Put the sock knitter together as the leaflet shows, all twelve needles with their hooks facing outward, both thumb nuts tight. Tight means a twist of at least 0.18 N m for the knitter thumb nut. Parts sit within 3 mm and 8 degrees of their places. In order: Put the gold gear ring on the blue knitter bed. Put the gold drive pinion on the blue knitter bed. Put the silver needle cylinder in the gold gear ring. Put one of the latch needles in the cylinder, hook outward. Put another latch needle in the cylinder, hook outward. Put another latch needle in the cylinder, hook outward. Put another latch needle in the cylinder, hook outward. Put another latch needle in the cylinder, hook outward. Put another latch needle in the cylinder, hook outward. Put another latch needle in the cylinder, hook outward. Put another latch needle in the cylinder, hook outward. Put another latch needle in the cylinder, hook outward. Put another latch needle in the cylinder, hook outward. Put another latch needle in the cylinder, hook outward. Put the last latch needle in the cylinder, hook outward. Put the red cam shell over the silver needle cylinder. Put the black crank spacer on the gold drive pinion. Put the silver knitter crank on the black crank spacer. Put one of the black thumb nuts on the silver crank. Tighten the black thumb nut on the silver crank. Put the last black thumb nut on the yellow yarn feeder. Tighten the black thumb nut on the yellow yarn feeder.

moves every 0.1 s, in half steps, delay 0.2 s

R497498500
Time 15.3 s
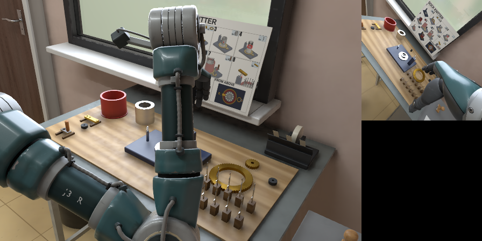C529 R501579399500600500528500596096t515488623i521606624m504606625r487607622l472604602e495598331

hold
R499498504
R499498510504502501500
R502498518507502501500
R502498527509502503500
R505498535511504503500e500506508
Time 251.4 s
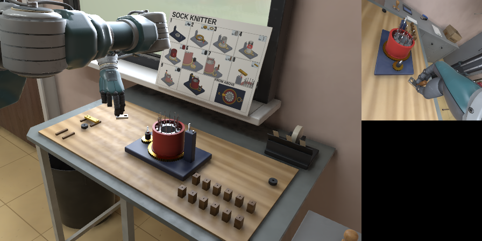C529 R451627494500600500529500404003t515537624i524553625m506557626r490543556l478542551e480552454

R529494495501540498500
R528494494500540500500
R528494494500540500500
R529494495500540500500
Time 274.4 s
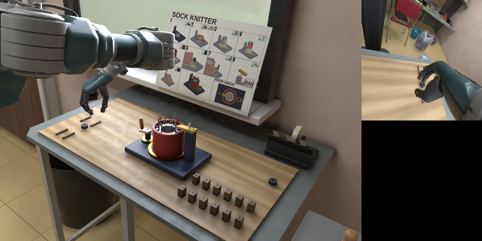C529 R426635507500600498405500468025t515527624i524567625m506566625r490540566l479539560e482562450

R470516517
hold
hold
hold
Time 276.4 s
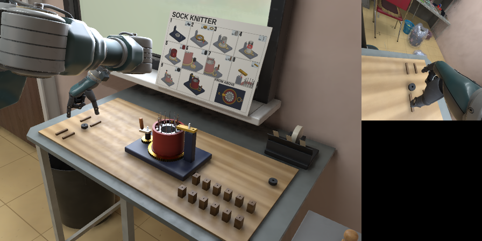C529 R414641515500600500403500476063t515494625i518601625m506543584r490540566l479539560e469567455

R499502497t500506501i499498501
R499512497t500512501i499492501e492522495
R499526497t500515501i500489501e484534492
R498536496t500513500i500487501e478534493
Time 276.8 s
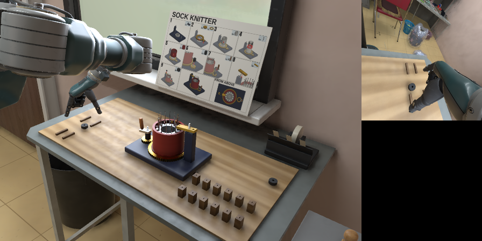C529 R414641515500600500403500476070t515489623i515605624m506543574r490540566l479539560e469567455

R497540498t500512500i500487500
R497542498t500513500i500487500
R498540499t500507500i500489500
R498524499t500505500i500494500
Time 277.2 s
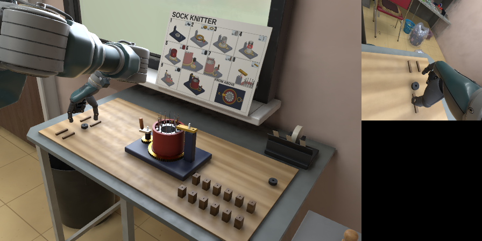C529 R414648514500600500403500476045t515506624i515590626m506543574r490540566l479539560e466573453

Rt500503500i500495500
Ri500496500
Rt500503500
R499500497t500503500i500496500l500500499
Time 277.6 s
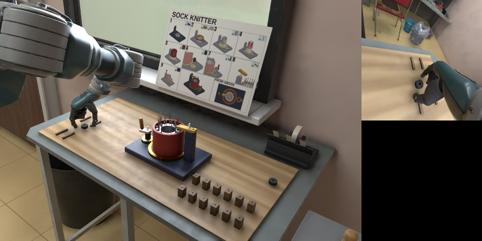C529 R414654514500600500403500476030t515515624i515578625m506543574r490540566l479539560e463576453

R499500497500502500500t500501500i500499500
R498498496500516500500t500506499i500493499
R497496498500532500500t500501500i500501500
R499496497500542500500i500501500
R499498497502546501500
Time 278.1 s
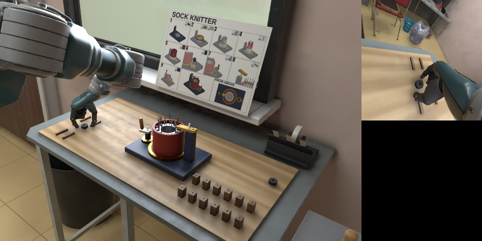C529 R414654514500600500402500480026t515518624i515574625m506543574r490540566l479539559e464576453

R499500497502548501500
R498502499500546500500
R498500499500530500500
hold
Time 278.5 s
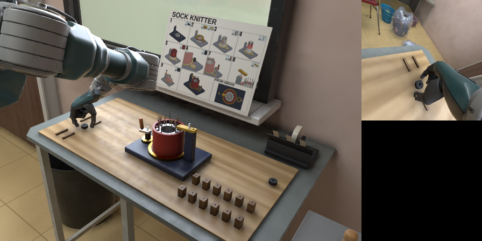C529 R414653514500600500401500511025t515519624i515575625m506543574r490540566l479539559e475575448

hold
hold
R498502499t500505500i500496500
R498504499
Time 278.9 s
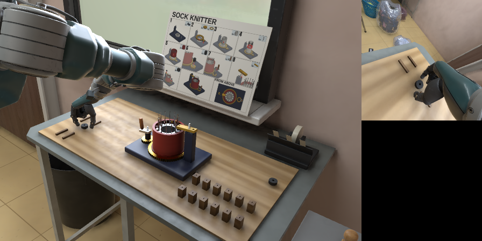C529 R414653514500600500403500524025t515519624i515575625m506543574r490540566l479539559e478575447

Rt500505500i500495500
Rt500504500i500496500
Rt500504500i500496500
Rt500504500i500495500
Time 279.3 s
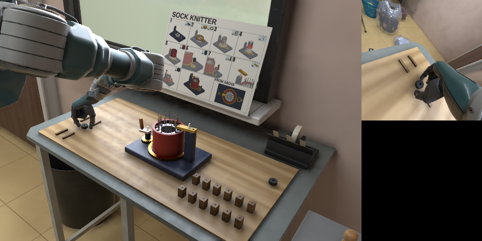C529 R414654514500600500403500524019t515523624i515571625m506543574r490540566l479539559e477575447

Rt500504500i500495500
R499500497t500505500i500495500
Rt500505500i500495500
Rt500502499i500497499
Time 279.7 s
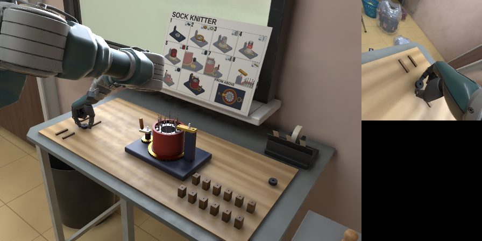C529 R414654514500600500403500524012t515528625i516566626m506543574r490540566l479539559e477575447

R497500498t500506498i501492498m500500498r500501498l500500499
Rt501511496i502488496m500500497r500500497l500500497
Rt501513496i502488496m500500497l501500497
R498500499t501513496i502488496m500500497r500500497
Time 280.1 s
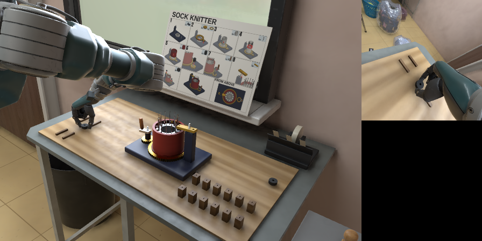C529 R414654514500600500403500524010t515529624i516564625m506543573r490540565l479539559e478575447

R498496499t501513497m500500497r500500497l501501498
R497480498m500500497l500500498
R499462497m500500497r500500497l500500498
R505444496500494500500m500500497l500500498
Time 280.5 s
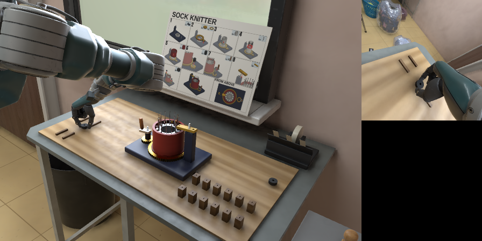C529 R414654514500600500403500524009t515530624i516564625m506543569r490540561l479540555e478575447

R513438491500488500500
R528444485500478500500m500500497r500501498l500501498
R544458478500468500500
R550470477500462500500
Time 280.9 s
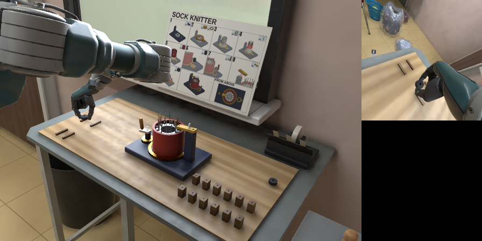C529 R416643513500600500402500519009t515530624i516564625m506544566r490540559l479540553e482569447

R550476477498460499500m500501498r500501498l500501499
R550478477498460499500
R550478477498460499500
R550480477500460500500m500501500r499502499
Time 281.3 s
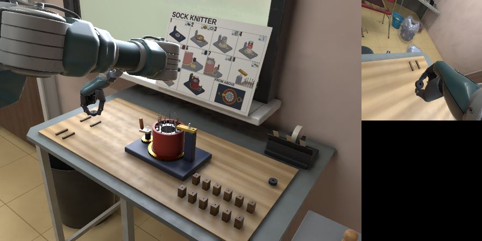C529 R427637508500600501400500492009t515530624i516564625m506544563r490541557l478541552e487566445

R550480477500460500500
R551478475498460499500
R551478475498460499500
R551480475498460499500
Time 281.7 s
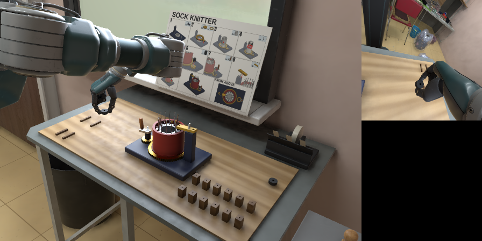C529 R437632504499600501407500464010t515530624i516564625m506545563r490543556l478542551e490564444

R549480474498462499500
R551478475498462499500
R551478475498460499500
R551480475500460500500
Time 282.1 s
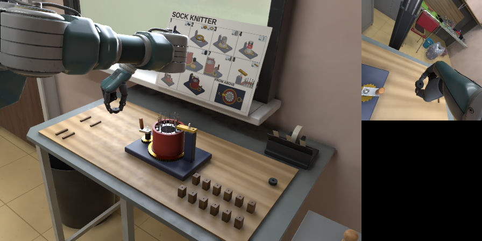C529 R448628499499600500420500440010t515530624i516564625m506545563r490543556l478542551e492560443

R548478476501460498500
R548480476499462497500
R548482476498460499500
R550482477498460499500
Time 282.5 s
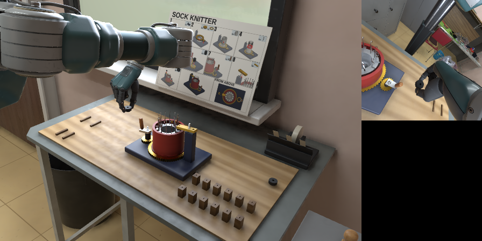C529 R459624494499600501440500420010t515530624i516564625m506545563r490543556l478542551e495557442

R550484477500462500500
R548494476500462500500
R545508477498464499500e509482494
R530530483499476497500e500488504
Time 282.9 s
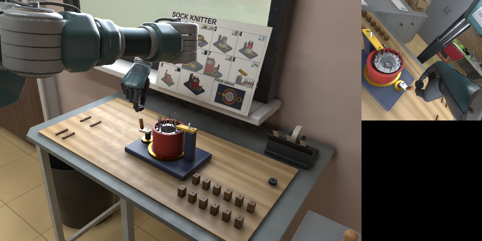C529 R470621489499600501465500406010t515530624i516564625m506545563r490543556l478542551e498553440

R511548493501488498500e491506511
R499554497
R498546499
R497526498
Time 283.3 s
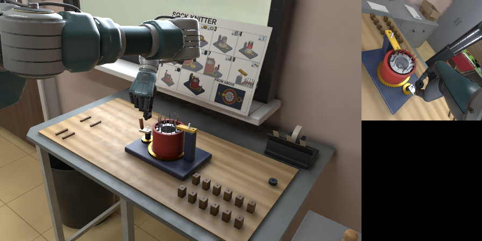C529 R476628487499600500480500402010t515530624i516564625m506545563r490543556l478542551e499551440

R497510498
hold
hold
R497500498t502513497i501488497
R494504498
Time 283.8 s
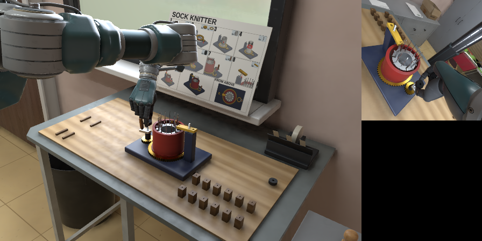C529 R476633487499600500479500402010t515530624i516564625m506545563r490543556l478542551e497555440

R494508498501500498500
hold
R497504498
hold
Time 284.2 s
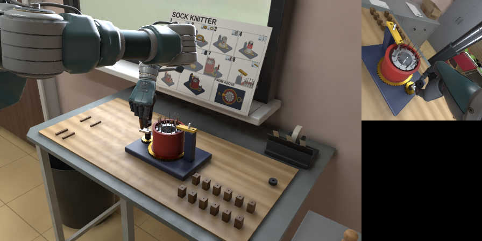C529 R475634487500600501479501402009t517530624i515565626m506545563r490543556l478542551e497555440

R498502499
R498502499
hold
R497502498
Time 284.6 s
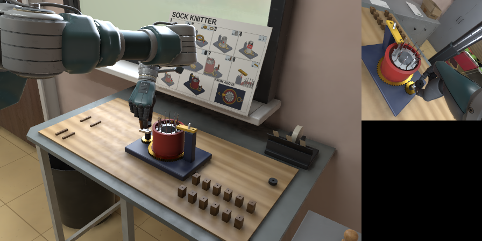C529 R475635487500600501479501402009t517531624i515565626m506545563r490543556l478542551e497555440

R497502498t500511497i502486496
R498502499
R498502499
hold
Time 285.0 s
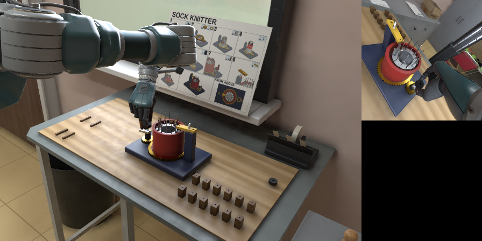C529 R475635486500600501479501402009t517530624i515565626m506545563r490543556l478542551e497556440

hold
hold
R497500498
R497504498
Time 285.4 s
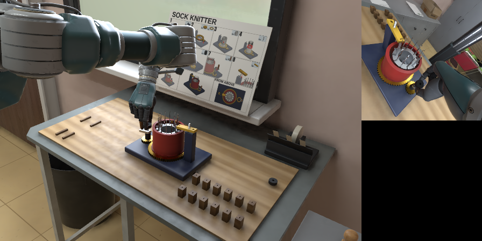C529 R476636487500600501479501402010t516530624i515564625m506545563r490543556l478542551e497556440

R498506499
R498508499
R498508499
R498510499t499512496i502487496
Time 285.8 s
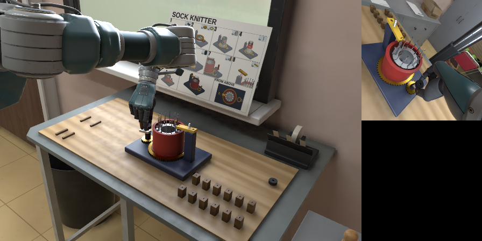C529 R476637487500600501479501402010t516530625i515564625m506545563r490543556l478542551e496556440

hold
R498502499
hold
hold
Rt501507498i501494498m500500501r500500501l500500501
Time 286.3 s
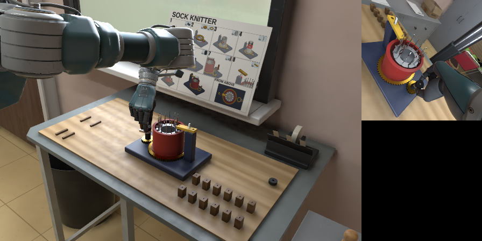C529 R476638487500600501479501402010t515530624i516564625m506545563r490543556l478542551e496557441

Rt500496500i500504500m500500502r500499502l500499502
Rt498495500i501504500m500500503
Rt493497500i507503500m500500503r500499502l501499502
Rt488502500i512498500r500500502
Rt486506500i514494500m500500502l501500502
Rt490508500i509492500r500500502
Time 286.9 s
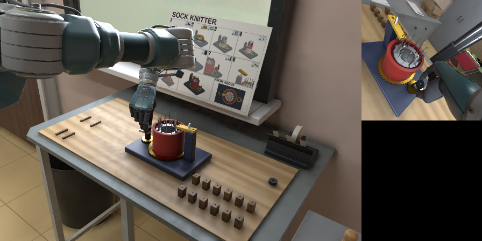C529 R476638487500600501479501402015t513526624i517568625m506545566r490542558l478541553e496558441

Rt499509500i502491499m500500502
Rt507512499i495488497l500500501
Rt511514498i492486496
Rt512508499i494490497
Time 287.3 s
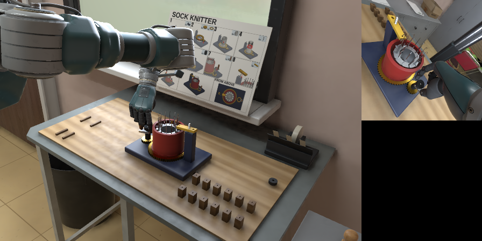C529 R476638487500600501479501402004t500533624i531560625m506545568r490542560l479541555e496558441

Ri494491497r500500501
Rt512508498i494491496
Rt512510497i494490495m500500501
Rt512511496i494490495
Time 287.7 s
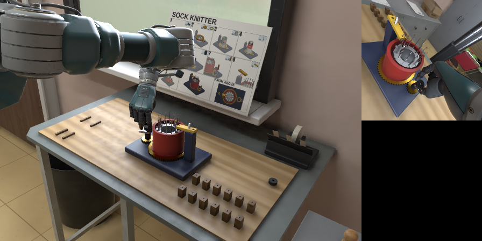C529 R476638487500600501479501402002t504534625i528558626m506545569r490542561l478541556e496557441

Rt512512496i494489495
Rt512513496i494488496
hold
Rt509515495i498486496
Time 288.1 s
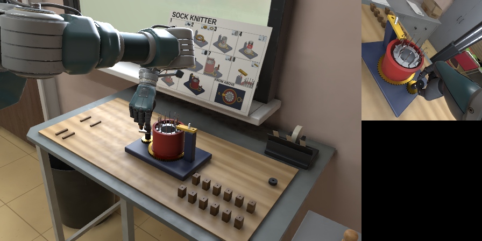C529 R476638487500600501479501402007t509531624i522562625m506545569r490542562l478541556e496558441

Rt503499499i498501500l501500501
Rt502496499i498504499
Rt500495500i499504500
Rt496497500i504503500
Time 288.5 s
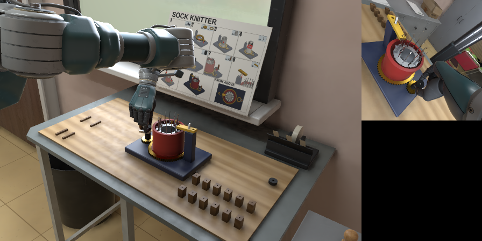C529 R475638487500600501479501402010t516530625i515564626m506545570r490542562l478541556e496558441

Rt489500500i510500500
Rt484505500i514495500
Rt486508500i513493500
Rt494509500i505491500
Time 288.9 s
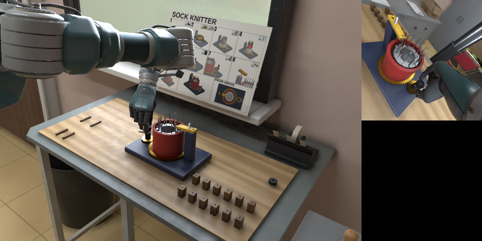C529 R476638487500600501479501402016t512525624i519568626m506545570r490542562l479541557e496558441

Rt504512499i498489498
Rt511514498i493486496
Rt512509499
Rt512508499i494490496
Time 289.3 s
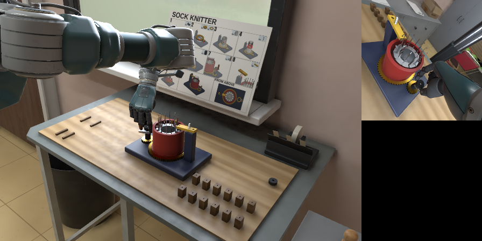C529 R476638487500600501479501402002t501535624i530559626m506545570r490542562l479541557e496558441

Ri494490496
R498500499t512509498i493490496
Rt513510496i493490495
Rt513511496i493489495
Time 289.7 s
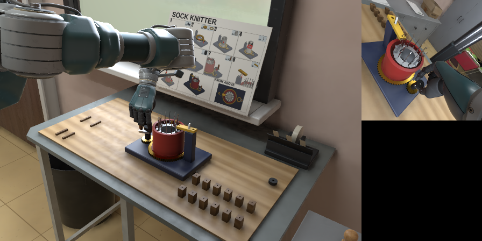C529 R476638487500600501479501402002t504535625i528559626m506545570r490542562l479541557e496558441

Rt513512496i494488495
Rt512514495i495487495
Rt511515495
Rt506500500i497500500
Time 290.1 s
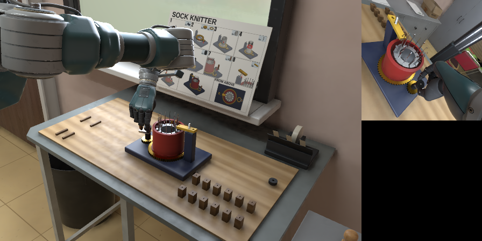C529 R476638487500600501479501402009t509531624i520563626m506545570r490542562l479541557e496558441

Rt504498500i499502500
Rt502496500i499504500
Rt499497499i501503499
Rt492499500i507501500
